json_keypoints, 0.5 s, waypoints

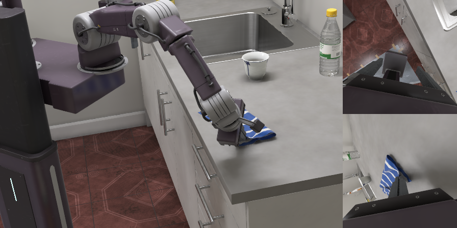R 101 -605 26, 69 17 -71, -69 -16 -71, 2. L 342 -24 128, 0 0 -100, 0 -100 0, 110. Camera -1067 -1239 787, 72 53 -46, 55 -83 -9
{"right": {"points": [18.6, -624.5, 110.6, 108.5, -602.7, 33.5, 93.4, -606.3, 18.0]}, "left": {"points": [342.6, -23.8, 248.1, 342.5, -88.5, 128.0, 342.5, 41.5, 128.2]}}

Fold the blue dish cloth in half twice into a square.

{"right": {"points": [12.9, -622.7, 116.7, 107.6, -600.6, 44.1, 83.3, -606.1, 19.3]}, "left": {"points": [343.5, -23.5, 248.0, 343.3, -88.3, 127.8, 343.2, 41.7, 128.1]}}
